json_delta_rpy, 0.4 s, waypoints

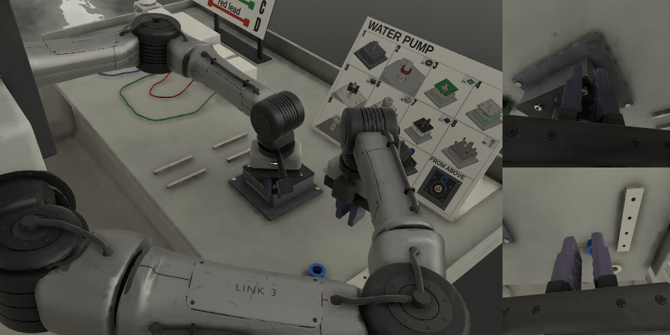R 523 -251 110, 0 0 -100, 13 -99 0, 15. L 488 -83 62, 2 0 -100, -76 65 -1, 13. Base. Camera 31 -610 687, 47 62 -64, 80 -59 1

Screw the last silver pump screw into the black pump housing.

{"right": {"position": {"x": -1.8, "y": 0.6, "z": -1.1}, "rotation": {"roll": 0.1, "pitch": 0.1, "yaw": 0.0}}, "left": {"position": {"x": 9.7, "y": -3.3, "z": 2.9}, "rotation": {"roll": 0.3, "pitch": 0.8, "yaw": 0.0}, "grip": 0.11}, "base": {"forward": 0.0, "left": 0.2, "turn_left": 0.0}}
